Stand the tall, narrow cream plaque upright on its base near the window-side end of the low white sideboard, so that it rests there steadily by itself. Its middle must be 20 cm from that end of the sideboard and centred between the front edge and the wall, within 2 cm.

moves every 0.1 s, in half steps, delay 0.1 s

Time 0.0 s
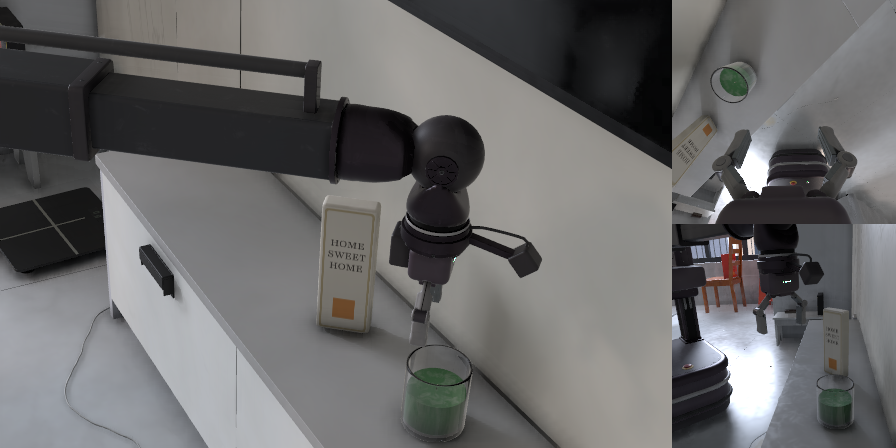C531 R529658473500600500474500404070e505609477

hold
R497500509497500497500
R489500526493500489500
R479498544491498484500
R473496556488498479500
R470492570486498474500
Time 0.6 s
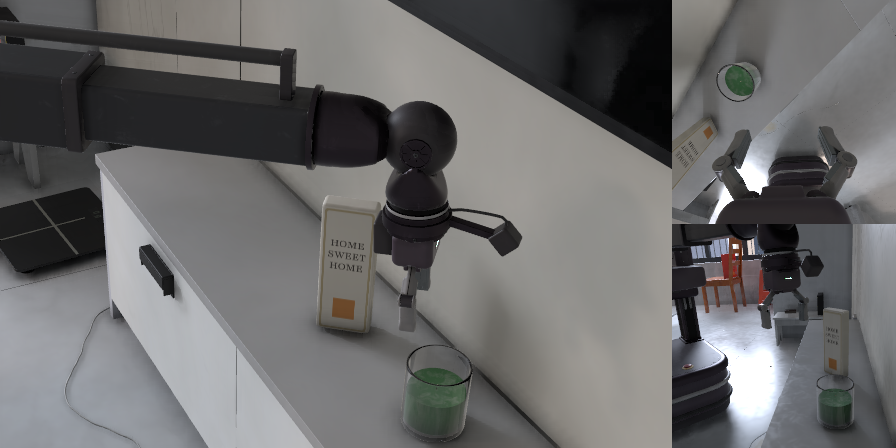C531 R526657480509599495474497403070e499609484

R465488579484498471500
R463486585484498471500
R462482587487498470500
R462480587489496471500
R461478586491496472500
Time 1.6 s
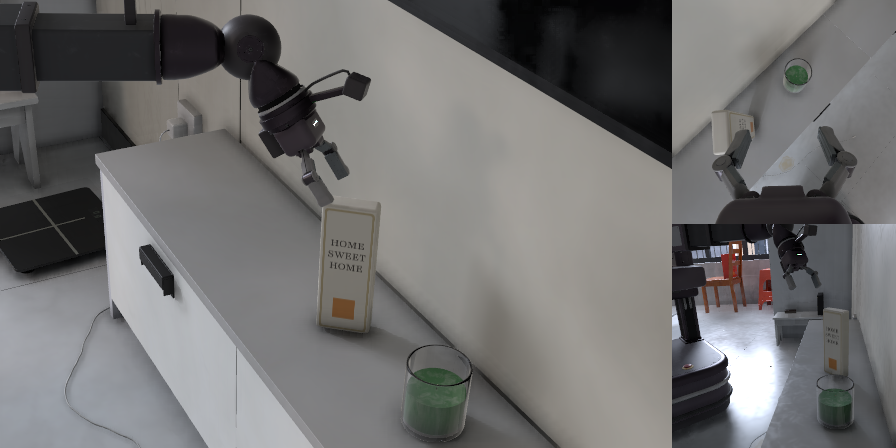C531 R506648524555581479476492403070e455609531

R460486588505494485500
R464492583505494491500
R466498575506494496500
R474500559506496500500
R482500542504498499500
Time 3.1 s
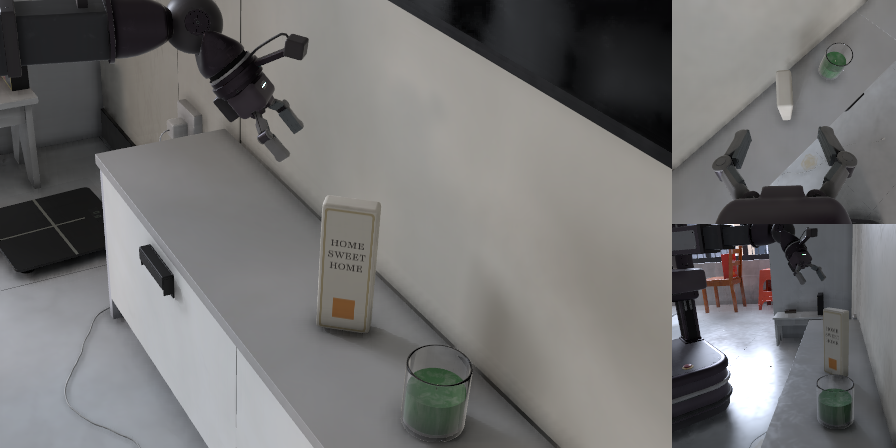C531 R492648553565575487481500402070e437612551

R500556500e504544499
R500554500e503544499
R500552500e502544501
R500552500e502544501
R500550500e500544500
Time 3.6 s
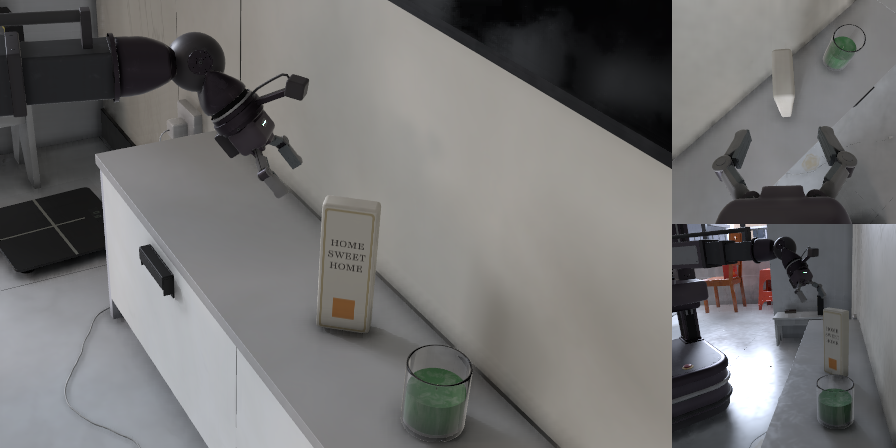C531 R492663553564576488481500402070e438624551

R500550500e500544500
R500550500e500544500
R500548500e500544500
R500540500e496544501
R500524500e496528501
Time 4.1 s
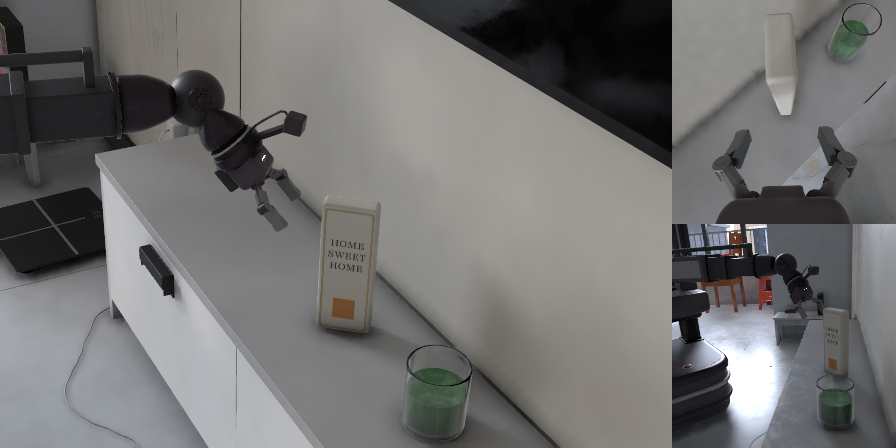C531 R492674553564576488481500402070e437637551

hold
hold
hold
hold
R519496494499500496500
R542490489499500491500
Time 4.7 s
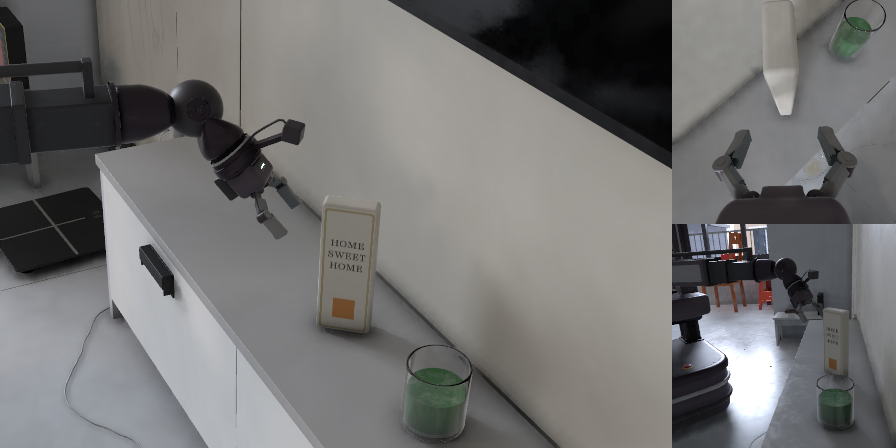C531 R492677553565575487481500402070e437640551

R557488488497500491500
R562490485497500491500
R559492486498500493500
R553492488500500494500
R539492492499500496500
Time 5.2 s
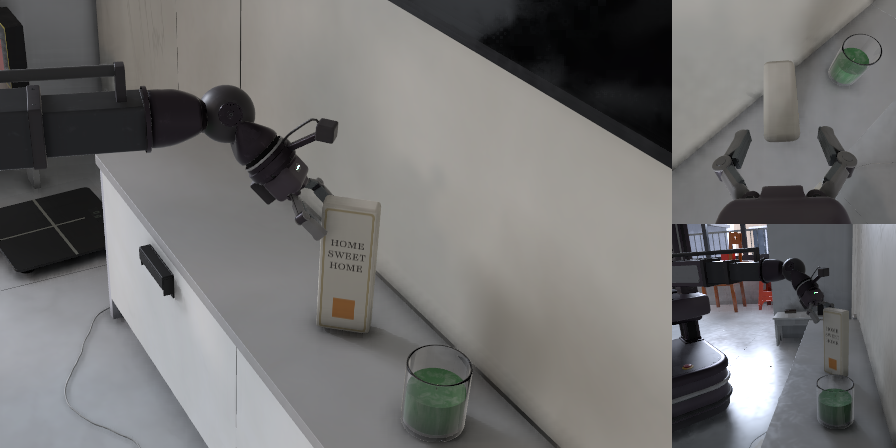C531 R507674550571569486481500402070e448641550

R527494494
hold
R503500499
R500500500500500500460
R500500500500500500460
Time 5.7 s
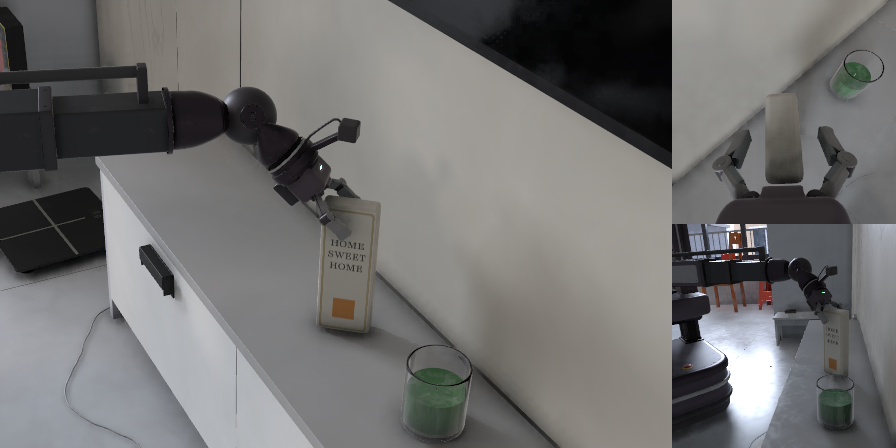C531 R513674549572568486481500402070e454640549

R500498500501500498460
R500498500501500498460
R501500498500500500460
R501500498500500500464
R500502500
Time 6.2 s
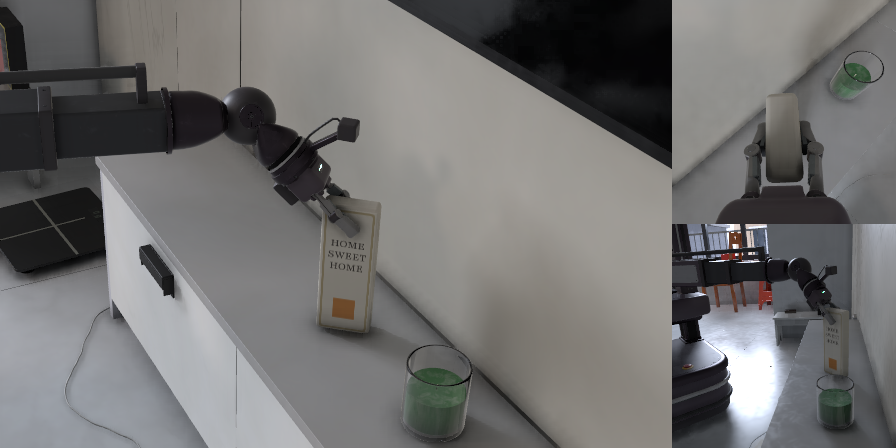C531 R513673549573567486481501402030e454640549

hold
hold
hold
R501496498
R501484498e502484501
R500468500e501468503
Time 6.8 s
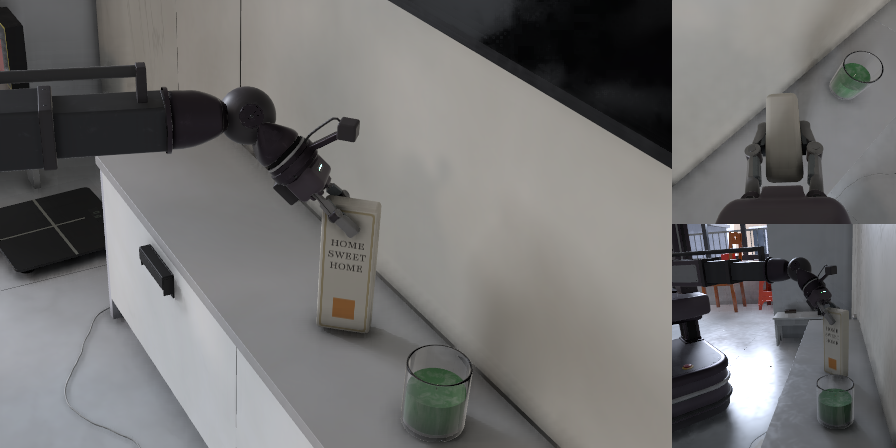C531 R513673549573567486481501402029e454640549

R499462502e501462503
R500468500e499470502
R500484500
hold
hold
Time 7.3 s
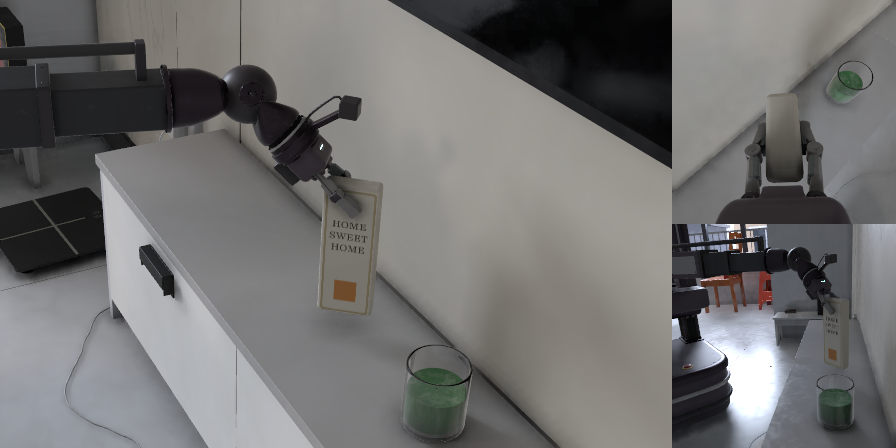C531 R513666549573567486481501402029e454633549

R490500518
R477498537499498502500
R464498556500496500500
R457500570500496500500
R452500581500494500500
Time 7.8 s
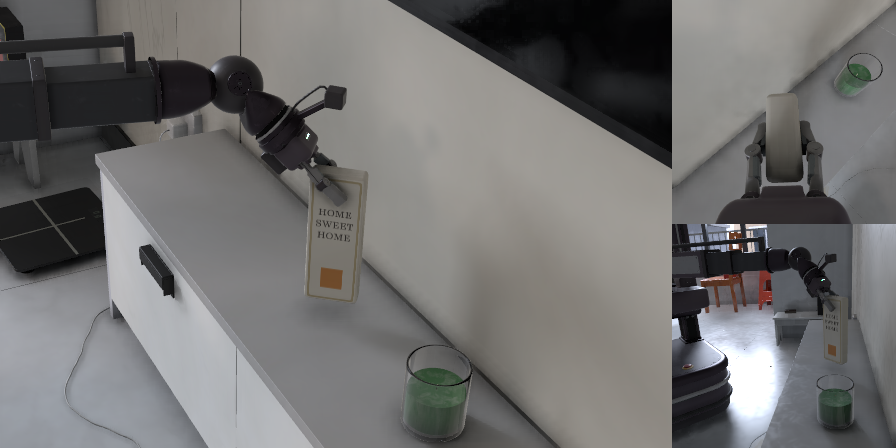C531 R508666556573568487482500402029e449633554

R450498586500494500500
R447500590500494500500
R447500590500494500500
R447500588500494500500
R447500590502494501500
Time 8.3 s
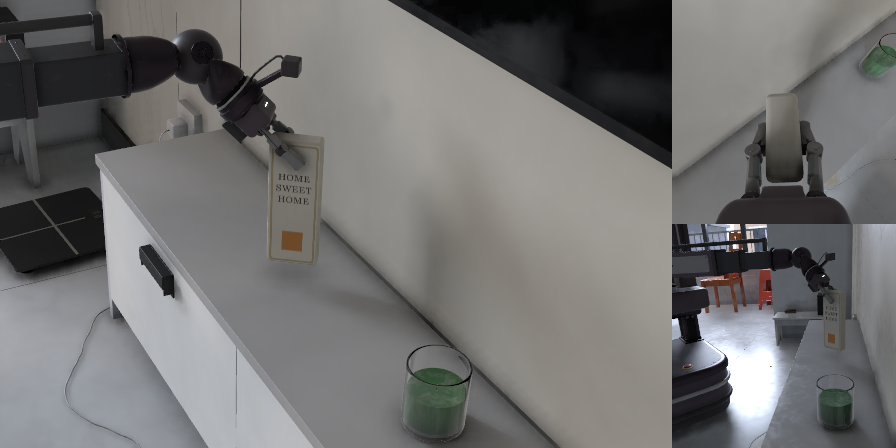C531 R493666581573567491488500401029e436633573

R447500590502494501500
R447500588500494500500
R447500588500494500500
R447500588500492500500
R447500590500492500500
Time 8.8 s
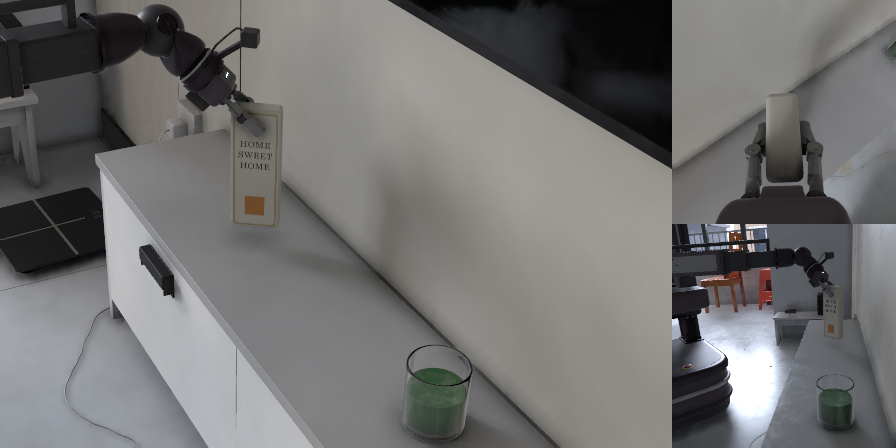C531 R477666606574567495493500400029e423633591

R447500590500494500500
R447500590500494500500
R450500586500494500500
R454500580502494501500
R460500569
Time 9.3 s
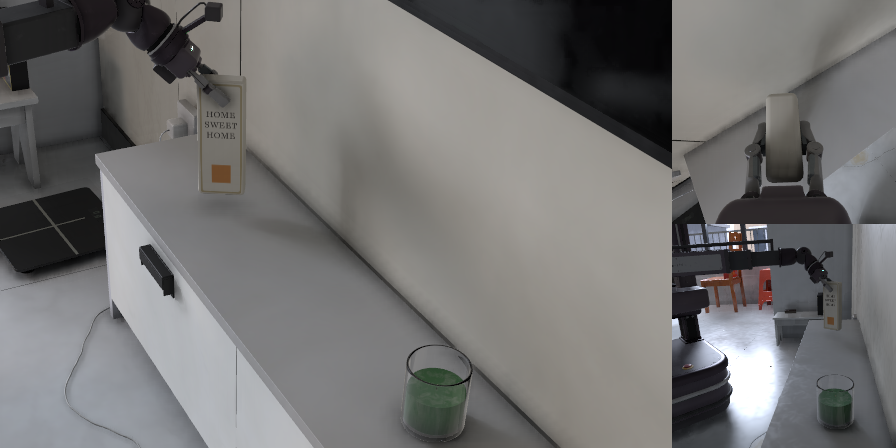C531 R462666630574567499499500400029e410633610

R470500551500496500500
R480500535
R490500518
hold
hold
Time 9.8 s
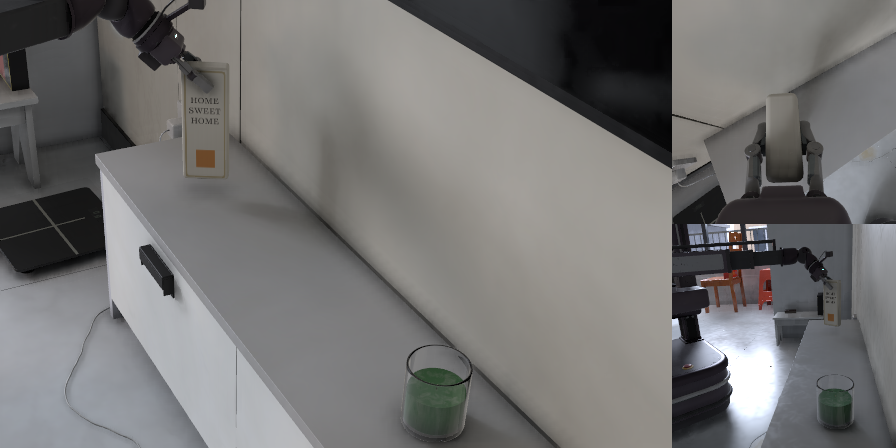C531 R456666640574568501501500400029e404633620

hold
R498504499
R498516499e498518499
R500532500e500532500
R500538500e500538500
R500530500e500532500
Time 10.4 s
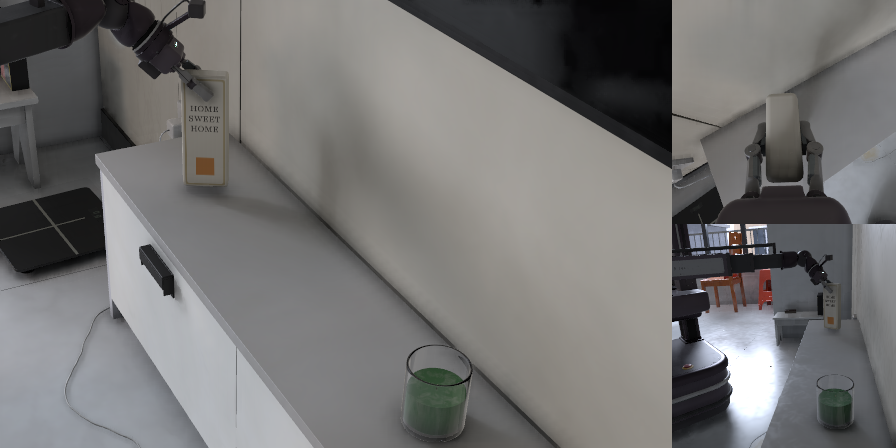C531 R456669640574568501501500400029e404636620

R500514500e500516500
hold
hold
R502502501499500502540
hold
hold
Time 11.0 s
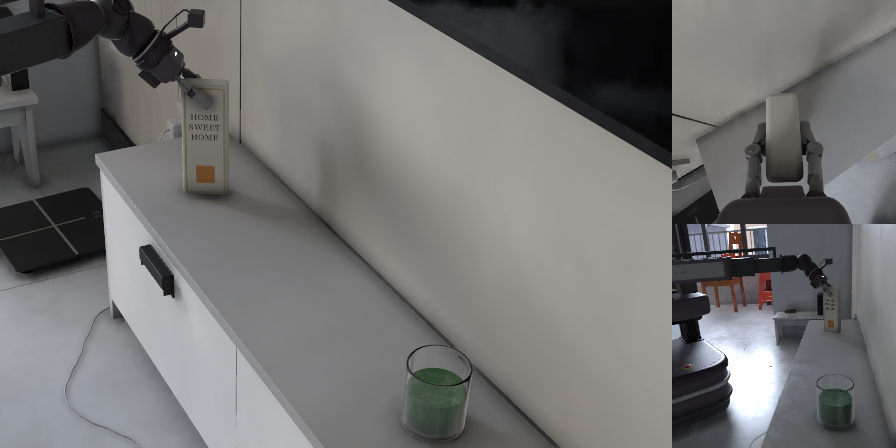C531 R456673640574567501501500400029e404641620

hold
hold
hold
hold
hold
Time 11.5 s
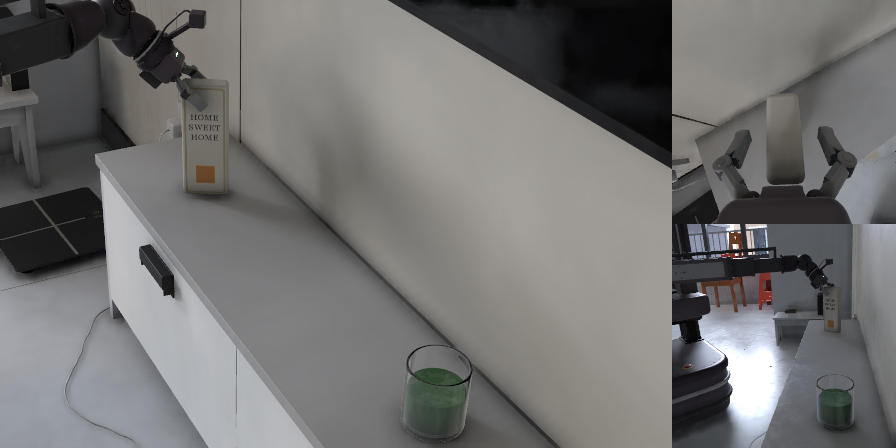C531 R456674640574568501501500400070e404641620

R496500501
R475500500
R452502499501500503500
R429504499
R413504500501500504500
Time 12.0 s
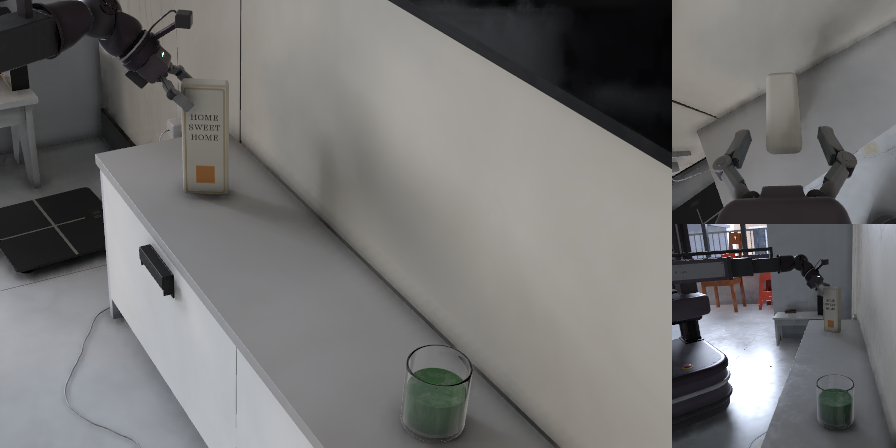C531 R449674640573568501501500400070e400641620

R411504500
R420504500
R437504500499500502500
R456502500
R477500501499500502500
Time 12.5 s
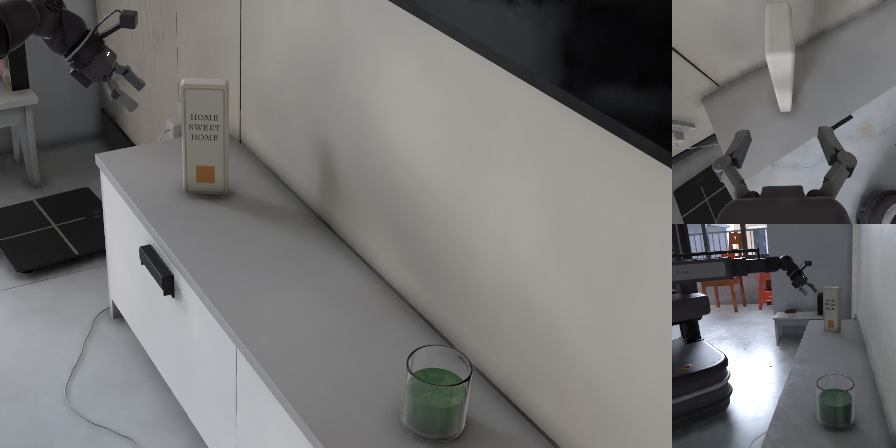C531 R429675639572569501501500400070e381641618

R494500500
R500500500
hold
hold
hold
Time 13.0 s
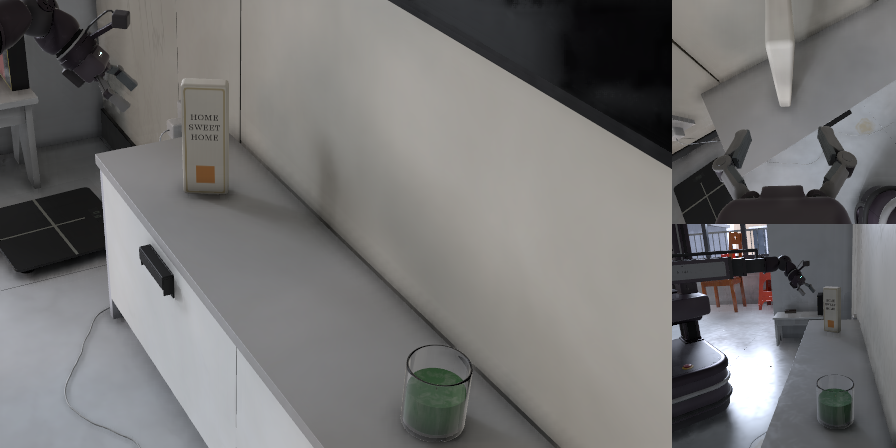C531 R426675639572570501501500400070e378641618

hold
hold
hold
hold
hold
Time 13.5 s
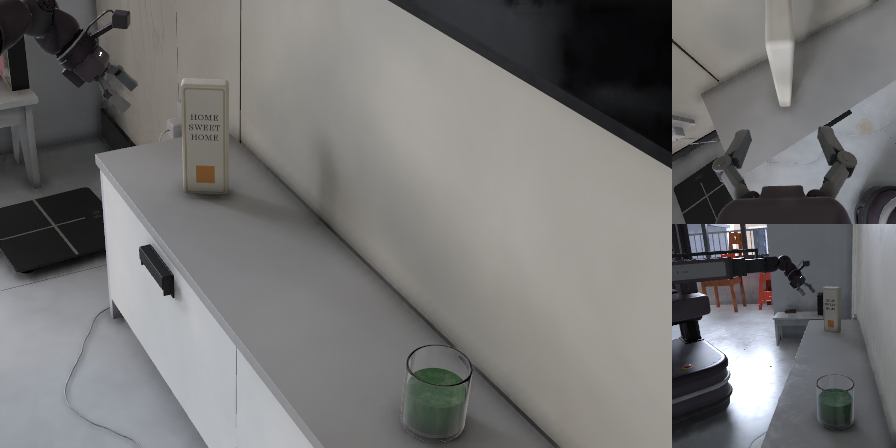C531 R426675639572570501501500400070e378641618

done
